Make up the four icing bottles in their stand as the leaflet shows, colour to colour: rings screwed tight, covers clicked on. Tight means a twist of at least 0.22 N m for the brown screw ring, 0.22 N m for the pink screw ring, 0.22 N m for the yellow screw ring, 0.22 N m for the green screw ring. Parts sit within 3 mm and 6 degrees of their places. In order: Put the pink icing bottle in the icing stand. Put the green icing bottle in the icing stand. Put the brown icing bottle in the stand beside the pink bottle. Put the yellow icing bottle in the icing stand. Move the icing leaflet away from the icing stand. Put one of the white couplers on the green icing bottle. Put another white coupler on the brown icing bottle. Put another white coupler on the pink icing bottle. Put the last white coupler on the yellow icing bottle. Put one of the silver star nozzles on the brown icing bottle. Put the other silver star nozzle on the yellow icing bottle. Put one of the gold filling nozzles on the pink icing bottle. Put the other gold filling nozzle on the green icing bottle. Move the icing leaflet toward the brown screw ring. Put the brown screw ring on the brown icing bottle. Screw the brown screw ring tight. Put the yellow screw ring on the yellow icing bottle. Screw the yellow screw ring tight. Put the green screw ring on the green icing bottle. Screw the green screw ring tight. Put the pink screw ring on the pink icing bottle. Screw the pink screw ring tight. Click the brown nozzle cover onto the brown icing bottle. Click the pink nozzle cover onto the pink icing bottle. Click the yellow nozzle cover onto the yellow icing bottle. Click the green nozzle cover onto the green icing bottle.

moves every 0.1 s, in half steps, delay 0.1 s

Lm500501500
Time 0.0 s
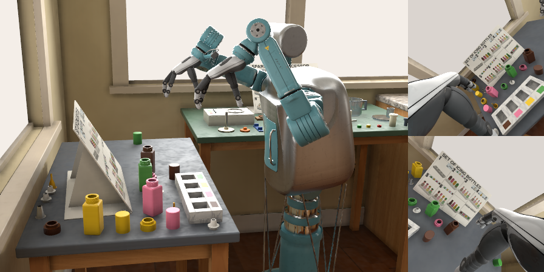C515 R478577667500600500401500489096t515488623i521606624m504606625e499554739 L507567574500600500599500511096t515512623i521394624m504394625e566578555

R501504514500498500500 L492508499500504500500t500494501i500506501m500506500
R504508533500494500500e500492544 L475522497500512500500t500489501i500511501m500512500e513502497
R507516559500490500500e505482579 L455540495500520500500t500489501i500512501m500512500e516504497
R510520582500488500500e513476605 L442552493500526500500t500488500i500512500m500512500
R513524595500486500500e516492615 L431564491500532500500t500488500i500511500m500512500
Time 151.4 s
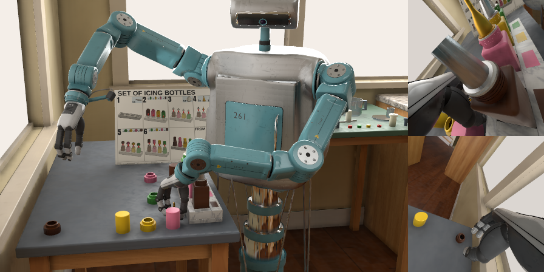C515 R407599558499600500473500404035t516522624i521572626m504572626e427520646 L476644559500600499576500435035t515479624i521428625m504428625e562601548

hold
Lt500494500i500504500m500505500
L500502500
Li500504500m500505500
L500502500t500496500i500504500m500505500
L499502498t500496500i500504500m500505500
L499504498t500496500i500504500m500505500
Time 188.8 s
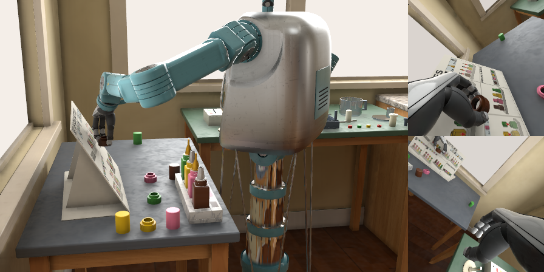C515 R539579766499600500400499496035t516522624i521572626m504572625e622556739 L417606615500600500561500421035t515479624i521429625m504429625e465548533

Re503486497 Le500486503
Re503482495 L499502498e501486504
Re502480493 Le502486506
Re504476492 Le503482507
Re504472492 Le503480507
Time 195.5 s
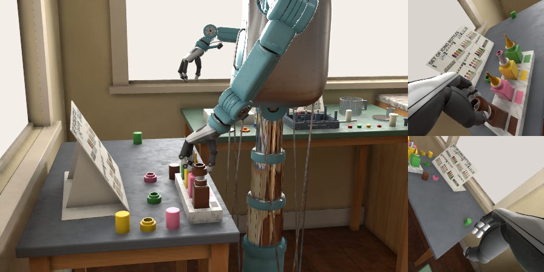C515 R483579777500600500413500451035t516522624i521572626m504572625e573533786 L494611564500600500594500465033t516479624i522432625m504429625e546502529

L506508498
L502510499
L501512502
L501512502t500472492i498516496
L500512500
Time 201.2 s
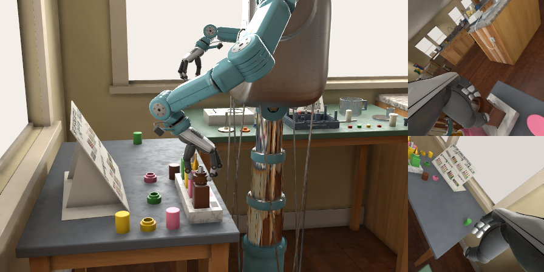C515 R483579777500600500413500451035t516522624i521572626m504572625e573533786 L495616561500600500400500504039t515482625i520429625m505427625e525533544

L501500502500412500500t500508500i500489500m500491500
L498500501501398502500t500506499i501488499m500494500
L500500503501396502500t500503500i501494500
L500500503500396500500i501500500
L498500501502396499500t500499500
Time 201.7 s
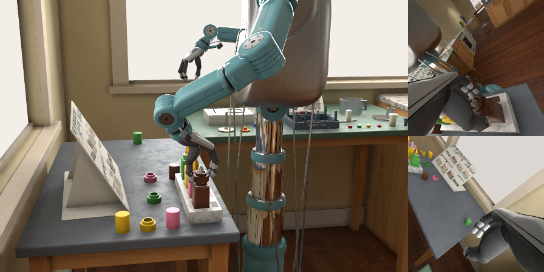C515 R483579777500600500413499451035t516522624i521572626m504572625e573533786 L495616562500600499443500418054t515488624i521419625m505420625e534529539

L498498501503396500500
L498498501501396502500
L498500501501396502500
L500500503501396502500
L498500501501396502500
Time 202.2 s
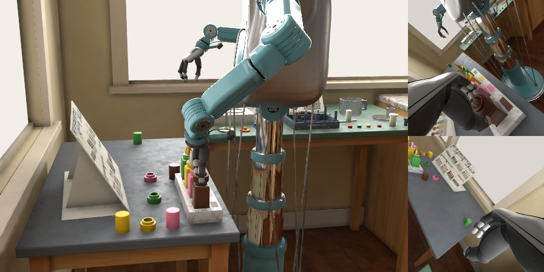C515 R483579777500600500413499451035t516522624i521572626m504572625e573533786 L494616562500600500527500404053t515487624i521419625m505420625e546517532

L498498501501398502500
L498500501501402502500
L501502502500404500500
L503502500499402498500
L501500502500398500500e536522507
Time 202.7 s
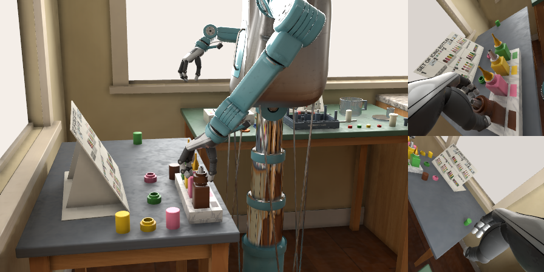C515 R483579777500600500413500451035t516522624i521572626m504572625e573533786 L494616562500600501594500465053t515487624i521419625m505420625e553511530

L498500501498398501500
L498500501498398501500
L501500502500396500500
L501498502500396500500
L501498502498396501500
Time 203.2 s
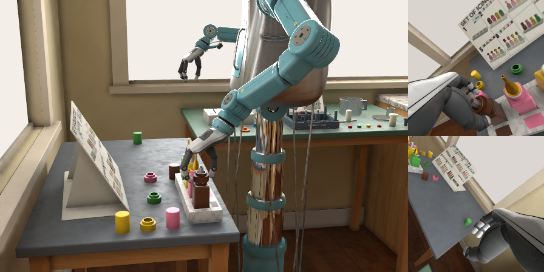C515 R483579777500600500413500451035t516522624i521572626m504572625e573533786 L494616562500600501581500558053t515487624i521419625m505420625e564529538

L500500503498398501500e512614578
L498500504500414500500
L497500505500434500500
L498500504499460498500
hold
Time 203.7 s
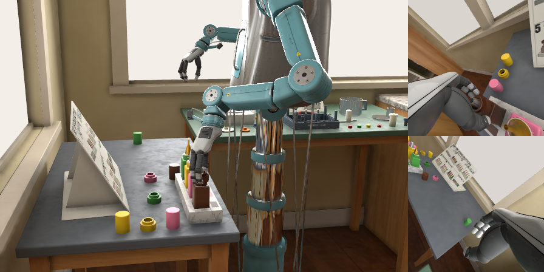C515 R483579777500600500413500451035t516522624i521572626m504572625e573533786 L495616562500600500524500597053t515487624i521419625m505420625e565550555

hold
hold
L497500500498502501500t500496500i500505500m499504500
Lt500495500m499505500
L500500500500502500500t500495500i500505500m500505500
L502500499500504500500t500496500i500505500m500505500
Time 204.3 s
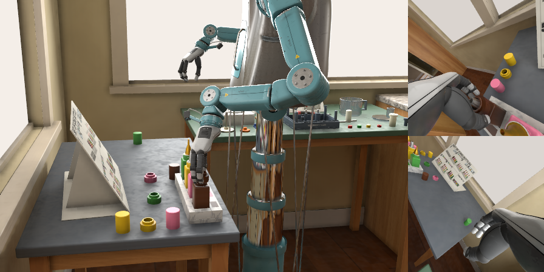C515 R483579777500600500413500451035t516522624i521572626m504572625e573533786 L494616562500600500524501597045t515484624i521424625m504424625e564550555

Lt500496500i500505500m500505500
L500500500501504502500t500501500i500505500m500505500
Li500505500m500505500
L500500500500502500500t500495500i500502500m500501500
L500500500500504500500t501483497i499507498m500502499
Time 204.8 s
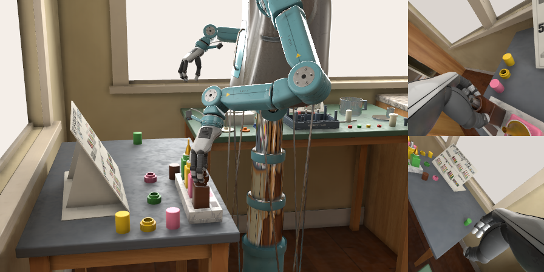C515 R483579777500600500413500451035t516522624i521572626m504572625e573533786 L494616562499600500527500596039t515484624i521430626m504430625e565549554

L498500501500508500500t502473494i499513496m500505498
L498500501500518500500t502472492i499516495m500508497
L500500500500532500500t501472492i499519495m501510497
L500500500500554500500e505444452
L500500500500572500500
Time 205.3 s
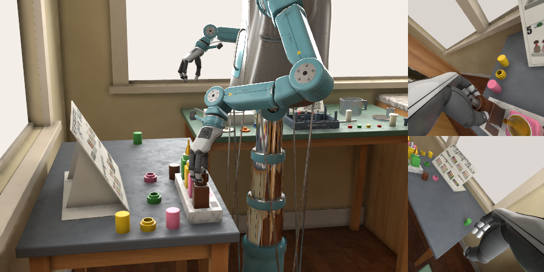C515 R483579777500600500413500451035t516522624i521572626m504572625e573533786 L494616562499600500545500589034t516479624i521430625m504430625e566542548

L500500500500588500500i500518495
L498500501500600500500e471394433
L498500501500606500500
L498500501500606500500
L501502502500606500500
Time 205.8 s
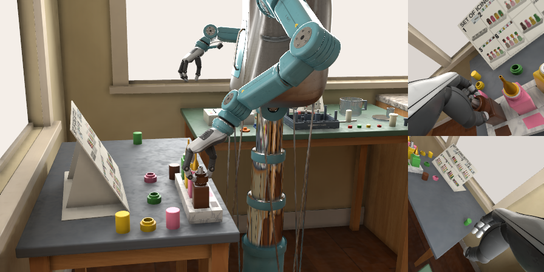C515 R483579777500600500413500451035t516522624i521572626m504572625e573533786 L494616563499600500597501522034t515479624i522430625m504430625e559517533

L501502502500606500500
L500500500500604500500
L498500501500600500500
L500500500500600500500e471512503
L500502497500606500500
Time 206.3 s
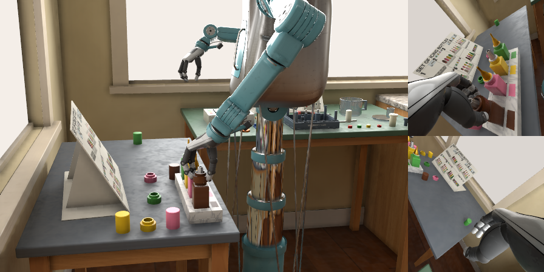C515 R483579777500600500413500451035t516522624i521572626m504572625e573533786 L494616563499600500575501434034t515479624i522430625m504430625e549511530

L503504497499606498500
L502502499499606498500
L500502500499606498500
L500502500499606498500
L500502500499606498500
